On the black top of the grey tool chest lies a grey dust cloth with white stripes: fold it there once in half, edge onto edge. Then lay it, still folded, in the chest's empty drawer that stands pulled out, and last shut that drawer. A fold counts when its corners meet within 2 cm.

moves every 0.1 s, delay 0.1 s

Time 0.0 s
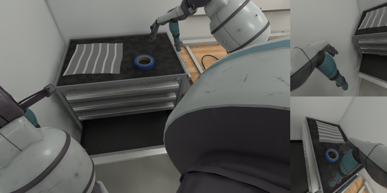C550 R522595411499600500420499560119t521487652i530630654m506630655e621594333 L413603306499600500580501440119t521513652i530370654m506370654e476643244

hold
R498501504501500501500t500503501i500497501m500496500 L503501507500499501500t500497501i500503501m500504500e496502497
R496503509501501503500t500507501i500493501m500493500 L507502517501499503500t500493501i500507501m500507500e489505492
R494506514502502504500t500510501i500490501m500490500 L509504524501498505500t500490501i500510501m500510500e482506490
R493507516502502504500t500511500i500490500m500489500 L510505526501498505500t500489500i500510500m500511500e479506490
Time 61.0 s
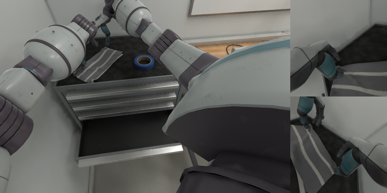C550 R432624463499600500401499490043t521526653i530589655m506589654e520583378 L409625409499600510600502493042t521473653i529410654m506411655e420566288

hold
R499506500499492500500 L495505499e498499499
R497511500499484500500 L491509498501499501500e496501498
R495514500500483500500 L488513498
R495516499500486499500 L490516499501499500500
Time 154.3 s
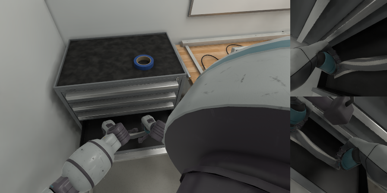C550 R500712362496600507471493596000t522555650i534569655m506568654e597642260 L442712353477597495554508416000t523448651i529429654m506433653e413630237

hold
R497500499
hold
hold
hold
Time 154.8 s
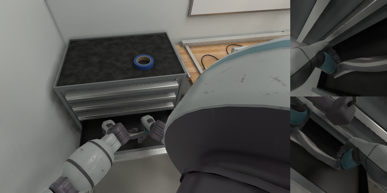C550 R499712361496600507471493596000t522555650i534569655m506568654e597642260 L442712353478597495554508416000t523448651i529429654m506433653e413630237

hold
R498501499
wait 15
Le504506495
L496500500e512514488
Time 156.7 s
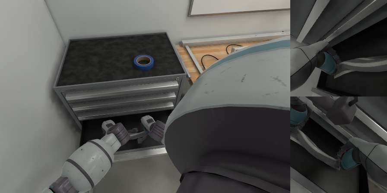C550 R499712361496600506471493596000t522555650i534569655m506568654e597642259 L442712354478597495554508416000t523448651i529429654m506433653e413630237

L500501499e518519485
Le519519485
Le520518486
Le516514489
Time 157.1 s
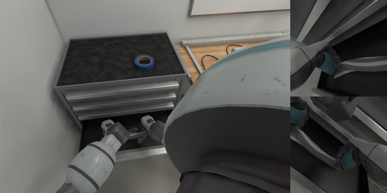C550 R500713361497600506471493596000t522555650i534569655m506568654e598642260 L442712354478597494554507416000t523448651i529429654m506433653e420636232

hold
hold
hold
hold
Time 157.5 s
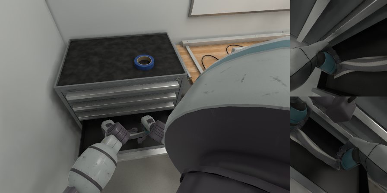C550 R500712361497600506471493596000t522555650i534569655m506568654e598642260 L442713353478597494554507416000t523448651i529429654m506433653e425640229

hold
hold
R499496502503499501500 L498496502503496500500
R499494504506498501500 L498493504506491499500
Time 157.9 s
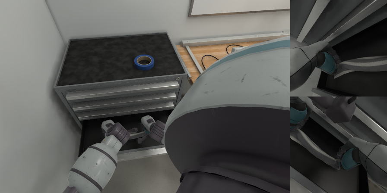C550 R500712361497600507471492596000t522555650i534569655m506568654e598642260 L442712353478597495554508416000t523448651i529429654m506433653e425640229

R500492505507498502500 L499492505508488499500
R499492505508498502500 L499491506509487499500
R499492505509497502500 L498491507509487500500
R498492506510497502500e501498489 L498491507510488501500e510503503
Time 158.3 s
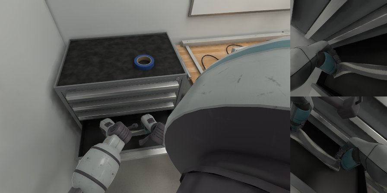C550 R500709364494598517469482593000t522555650i534569655m506568654e598642256 L442709356480598503568516429000t522448651i529429654m506433653e429642228

R498492507511497502500e503497494 L497492507510489501500e502498506
R497493507512497503500e505497498 L497492508511489501500e496494509
R495495509512497503500e503498499 L496494510512491501500e493492510
R495496510511497504500e499500497 L495496510512493502500e493493509
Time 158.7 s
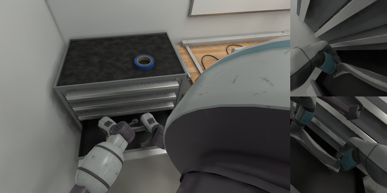C550 R499706368490594533465466587000t522555650i534569655m506567654e600640254 L441706360478596515579526444000t522448651i529429654m506433653e430642230

R494497510511497504500e496502496 L493498509511494502500e497496506
R494501508509498504500e493504495 L494500509509496502500
R494505507507499503500e490506495 L495504507507498501500
R495508506504500503500e489506497 L494508505505499501500m501509495
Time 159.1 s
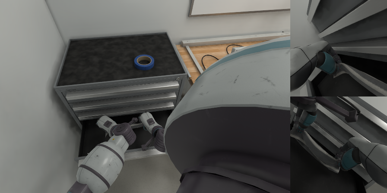C550 R496705372484588545465452581000t522555650i534569655m506567654e599641253 L438705364474593527582536455000t522447651i529429654m506433653e429640233

R495511504500502502500e494504504 L494512503503501500500
R495512501497503501500e496503508 L495513501500502499500
R497514497494504500500e499502511 L497514496497501498500
R498513494492505499500 L498513493495501497500
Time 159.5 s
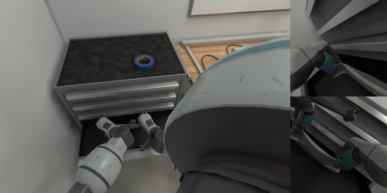C550 R494710373483588545468452582000t522555650i534569655m506567654e596643254 L436710365475592529581536455000t522447651i529429654m506433653e430640233

R499510492489506498500 L498511490493501496500
R499508489487506498500 L498508489491501496500
R499507488487506498500 L499508487490500496500
R501507487487505499500 L500507487491500495500
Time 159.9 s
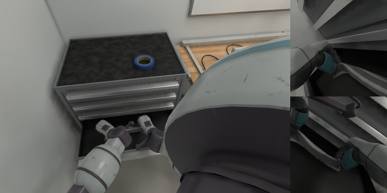C550 R494714369488594531475467591000t522555650i534569655m506568654e597643260 L436715360481596519583527450000t522448651i529429654m506433653e429640232

R501505488487505499500 L501505488491499495500
R502504489488504500500 L501503489491499496500
R502503491490504500500e504497511 L501503491492499496500e498497502
R503503492491503500500 L501503492494500497500
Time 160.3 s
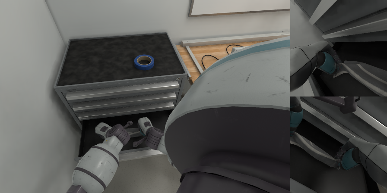C550 R494717363490598515481483597000t522555650i534569655m506568654e598643264 L436717355487599506584515449000t522448651i529429654m506433653e429641231

R500501496495502500500 L500501496497500498500
hold
hold
hold
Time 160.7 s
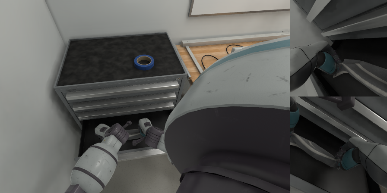C550 R494718361490599509483489598000t522555650i534569655m506568654e598642266 L436718353489599503585510448000t522448651i529429654m506433653e428640231

hold
hold
R501500501
R502499501
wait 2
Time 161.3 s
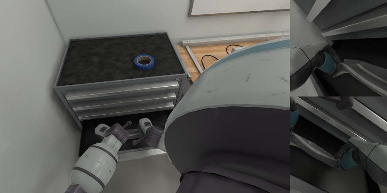C550 R495718361490599509483489598000t522555650i534569655m506568654e599642266 L436718353489599503585510448000t522448651i529429654m506433653e428640231

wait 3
Re495503491
Re487507480
Re482509473
R499500499e480509472
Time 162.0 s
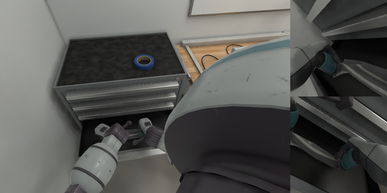C550 R495718361490599509483489598000t522555650i534569655m506568654e596643262 L436718353489599503585510448000t522448651i529429654m506433653e428640231

Re479509473
Re478508474
Re484505482
L499499501
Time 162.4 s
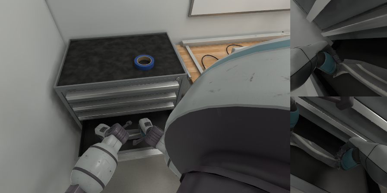C550 R495718361490599509483490598000t522555650i534569655m506568654e588647251 L436718353489599503585510448000t522448651i529429654m506433653e428640231

R501501500
hold
hold
hold
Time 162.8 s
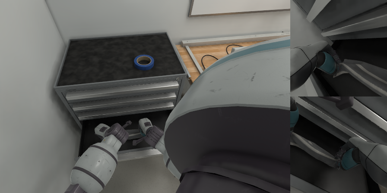C550 R495718361490599509483489598000t522555650i534569655m506568654e586647250 L436718353489599503585510448000t522448651i529429654m506433653e428640231

hold
hold
R500504500499500500500 L500504500
R500509501e506499509 L500509500501501499500
R500512504500500500500e510498517 L500512502501502499500
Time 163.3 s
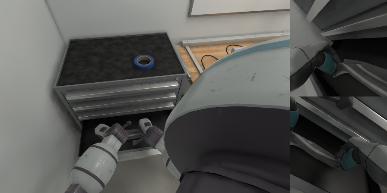C550 R495719361490599509483490598000t522555650i534569655m506568654e586648250 L436719353489599503585510448000t522448651i529429654m506433653e428640231

R500513507502499500500e512497522 L499512506502503500500
R498512509503499500500e510497523 L499512510503503502500
R499512510503499499500e504500517 L499512511503503502500
R498510510503499499500 L499510510503503502500
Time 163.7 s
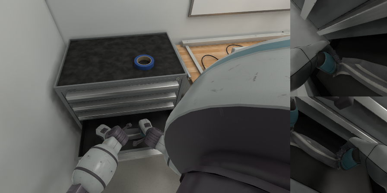C550 R494724364490599511482487598000t522555650i534569655m506568654e590646258 L436724356489599506583513445000t522448651i529429654m506433653e429640232

R498510509503498499500 L498510508503503501500
R498506508503498500500 L498506508503503501500
R500505506502499500500 L499505506503502501500
R500503503501500500500 L501503503
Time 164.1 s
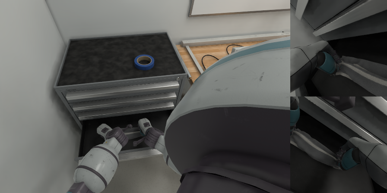C550 R494727368491598515480483596000t522555650i534569655m506568654e589647261 L435727360487599510580516442000t522448651i529429654m506433653e431640234

R500502501
L500500500
hold
hold
R499499501e497500496 L499498501e503500499
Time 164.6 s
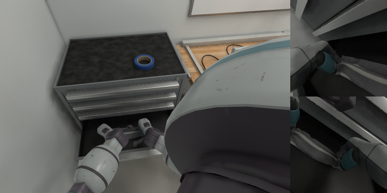C550 R494728369491598516480483596000t522555650i534569655m506568654e588648261 L435728360487598512580517442000t522448651i529429654m506433653e432640234

R496491503501500501500e479504479 L497489505501501501500e530509487
R493482504e462504463 L494478507e562512479
R495480501e455501459 L495478502501500501500e578507481
R502487498e459499463 L500488497e578501488
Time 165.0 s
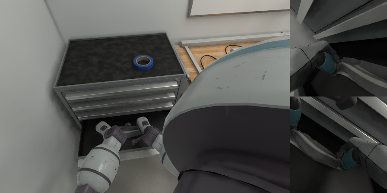C550 R490727372490598516480482596000t522555650i534569655m506568654e578651255 L432726364487598512579518441000t522448651i529429654m506433653e441645231

R508501494499500498500e468499468 L508506492499499500500e570504493
R508506495e481501480 L508512492e545505496
R503504498 Le518504498
hold
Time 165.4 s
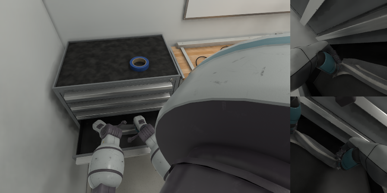C550 R487729374491598515479483596000t522555650i534569655m506568654e560655247 L428729366489599511580516442000t522448651i529429654m506433653e462651232

hold
R500500500
hold
hold
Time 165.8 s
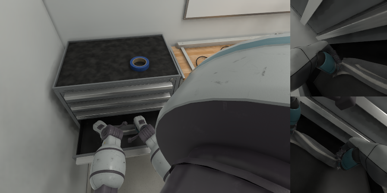C550 R487729374491598516480482596000t522555650i534569655m506568654e560655246 L428729366487598512579517442000t522448651i529429654m506433653e464651231

R500495498496500499500e514499512 L500495497498502500500
R501490496492500499500e528497525 L501491495495504499500e489501496
R502489495490499499500e534495533 L501490494492505498500e480499496
R501490494489499499500e533494536 L501490493491505497500e474497499
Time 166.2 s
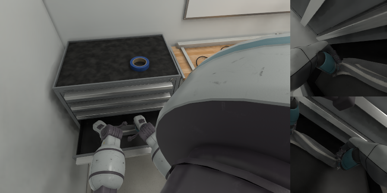C550 R487727373492599511480488597000t522555650i534569655m506568654e565655251 L429727365488599509578515439000t522448651i529429654m506433653e462651230

R501493492487499498500e531493539 L501494491489506495500e472496501
R501494491486499498500e526492539 L500495490487507494500e470493506
R501496489486499497500e516495532 L500496489485507493500e469490510
R501496489486500497500e506498524 L500497490484508493500e469488513
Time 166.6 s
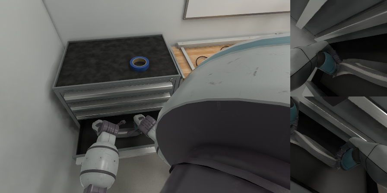C550 R488724369494600494478505597000t522555650i534569655m506567654e578652265 L429724360493600494573502432000t522448651i529429654m506433653e451649231

R501498489486501496500 L500499490484508493500e471486515
R500499490487501496500 L500500490485508493500e473485516
R499499491489502495500 L500499491486508494500e475483517
R500501492490502495500 L500501492487507495500e478483517
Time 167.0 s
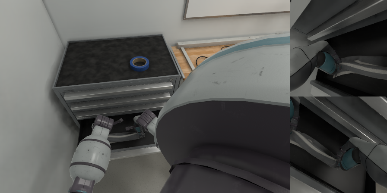C550 R488723363499597476479524595000t522555650i534569655m506567654e578652272 L430723355499596474564480426000t522447651i529429654m506433653e439644236

R500501493492502496500 L500501493489506496500e481484517
R500501494493502496500 L500501494490505497500e484486515
L500500497494503498500e490490510
hold
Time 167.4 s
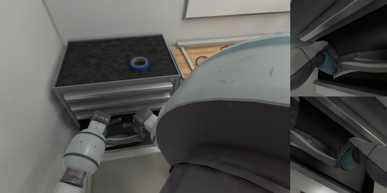C550 R488723360504593464484536592000t522555650i534569655m506567654e575653276 L430724351500591458556465425000t522448651i529429654m506433653e431638242

L500499500
hold
hold
hold
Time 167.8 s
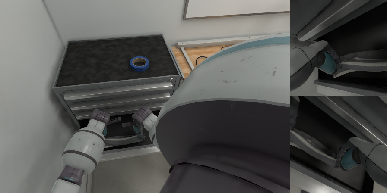C550 R488723359504593463485537592000t522555650i534569655m506567654e574653276 L430724351501590457555463425000t522448651i529429654m506433653e430637243

hold
hold
L500500500
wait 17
R500509501 L500509500502500499500e495498500
R500518502501501500500 L499517501504499499500e491497500
R500518504504502500500 L498518504506498500500e489497499
R499512508507501501500 L498513508509498501500e489496499
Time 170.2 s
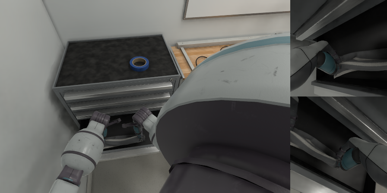C550 R488727360504593463485537592000t522555650i534569655m506567653e573654276 L430727351502591459555465424000t522448651i529429654m506433653e428636244

R498508511509500502500 L498508510511498503500e488495497
R498507511510500502500 L499506511512498503500e489495498
R499508509510500501500 L501507510512498503500e490497498
R499506510511499502500 L499506509511498504500e491497498
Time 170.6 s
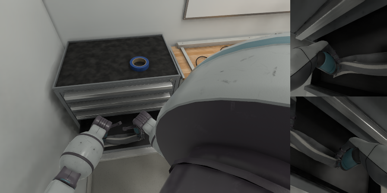C550 R487731365502597474485526595000t522555650i534569655m506567654e573654274 L429732356500596472558478422000t522447651i529429654m506433653e424634243

R499505509510499502500e506498495 L499505508510499504500e496500497
R500504508509499502500e508497499 L499504508510499504500e500503496
R500503507508499501500e509497502 L500504507509499504500
R500504504507499501500e508497502 L500504505507499503500
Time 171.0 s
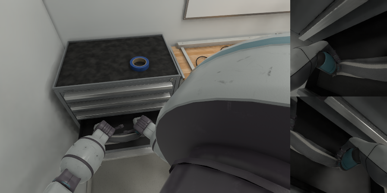C550 R487733369500599488484512598000t522555650i534569655m506567654e574653272 L428734361494599487561493421000t522447651i529429654m506433653e422634242

Re505498501
R499500502502500501500
L500501500
hold
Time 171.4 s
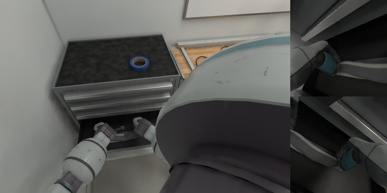C550 R487734371499600494483506598000t522555650i534569655m506567654e576652273 L428735362492599493562500421000t522447651i529429654m506433653e423635242

hold
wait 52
Rt504528486i494475489m501489495 Lt504470486
Rt502515493i495485493m501497497 Lt502483492i500514494m500501498
Rt500490500i497504498m500512500 Lt500508500i500495499m500486501
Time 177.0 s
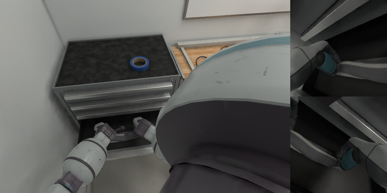C550 R487734371499600494483505598000t522555650i534569655m506567654e577652273 L428735362492599493562500421000t522447651i529429654m506433653e423635242

Rt499472503i497520500m500520501 Lt499526502i500481500m500479501
Rt501468503i498523500m500519501 Lt499530503i500478501m500477502
Ri498519501m500515501 Lt499523502i500483501m500486501
Rt500491500i499507500m500507500 Lt500509500i500495500m500495500
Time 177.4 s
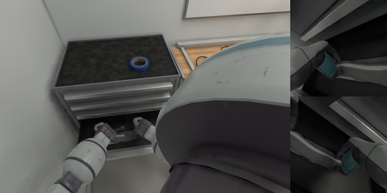C550 R487734371499600494483505598039t522529653i530589655m506587654e577652273 L428735362492599493561500421040t522472653i530411655m506411654e423635242

Ri500501500 Lt500501500
Ri500499500
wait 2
R500498499501500500500 L500498500501500501500
R500496499502500500500 L501496500502500502500
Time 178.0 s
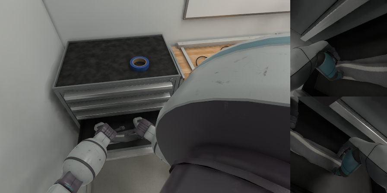C550 R487734371499600494483505598047t521524653i530591655m506592654e577652273 L428735362492599493562500421046t522475653i530409654m506409654e423635242

R500493499504500501500 L501494499504500501500
R500492499506500501500 L501491499505500501500
R501491498507500501500e508497491 L500490498504500502500
R500491498507500501500e510496495 L500491499504500503500
